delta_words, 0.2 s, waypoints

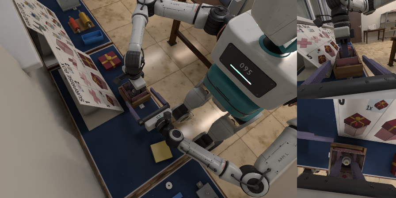R -31 767 416, 0 100 0, -55 0 84, 32. L 0 723 368, -54 21 81, 83 0 56, 128. Camera 806, 5 89 44, 100 -5 0

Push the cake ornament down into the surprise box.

R down 3 tipaway 0 close 32 L right 13 near 19 tipaway 0
